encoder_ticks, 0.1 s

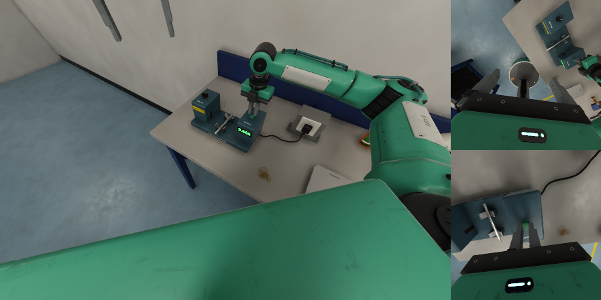R joints 79 47 -77 105 84 -97 102, 577 -233 173, -1 -1 -100, -71 -71 1, 13. L joints 121 23 -91 83 117 -105 63, 577 79 472, 0 0 -100, 0 -100 0, 110. Torso joints 689. Camera 126 -16 608, 54 -12 -83, -21 -98 0
2952,2578,1173,3237,3007,939,3207,13,3422,2311,1017,2989,3380,859,2766,110,689

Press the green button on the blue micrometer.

2986,2572,1199,3243,3045,896,3223,42,3422,2311,1018,2990,3380,859,2767,110,690
